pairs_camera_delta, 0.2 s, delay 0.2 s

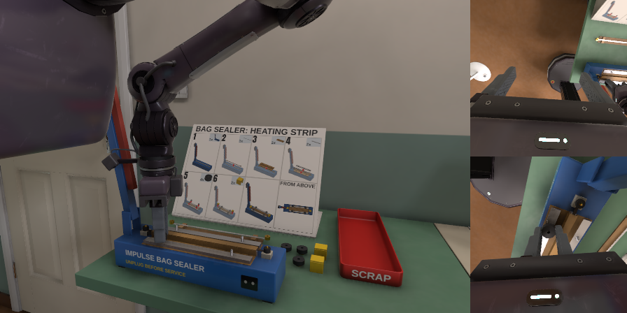R -145 150 585, 1 98 19, -7 -18 98, 22. L -388 -152 789, 0 98 18, 94 6 -33, 110. Base. Camera 341, 0 -98 -18

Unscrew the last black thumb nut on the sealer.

R: position x=-1 y=+1 z=-1 rotation rx=-0.3 ry=-48.1 rz=-8.9 grip=-6 | L: position x=+0 y=-1 z=+0 rotation rx=+0.1 ry=+0.0 rz=+0.0 | base forward=+0 left=+0 turn_left=+0.0
